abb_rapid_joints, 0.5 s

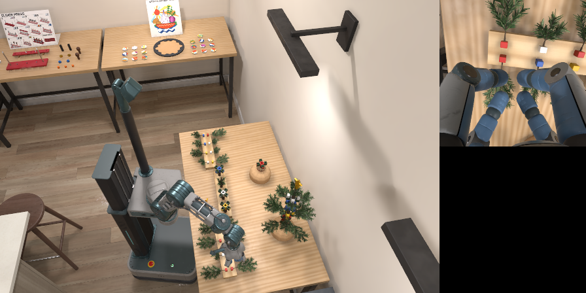R joints 60 -30 22 89 -1 70 -97, 498 -343 145, -1 1 -100, 37 93 1, 23, tips 0 -21 157, 21 0 157, 0 21 157, -21 0 157. Torso joints 594. Base. Camera 499 -901 1665, -6 63 -77, 100 9 -1
MoveAbsJ [60.0,-30.4,21.7,89.3,-0.9,69.7,-96.9], vmax, fine, tool0;
g_MoveTo 23.2;
Set_thumb [0.0,-21.4,157.4];
Set_index [20.8,0.0,157.1];
Set_middle [0.0,20.8,157.2];
Set_ring [-21.0,0.0,157.3];
Set_torso [594.3];
Set_base [0.0,0.0,0.0];

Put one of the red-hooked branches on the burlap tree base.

MoveAbsJ [59.4,-27.2,25.7,85.9,-0.2,68.6,-92.3], vmax, fine, tool0;
g_MoveTo 23.0;
Set_thumb [0.0,-21.5,156.7];
Set_index [21.3,0.0,157.1];
Set_middle [0.0,21.4,157.1];
Set_ring [-21.0,0.0,157.0];
Set_base [0.1,0.0,0.0];
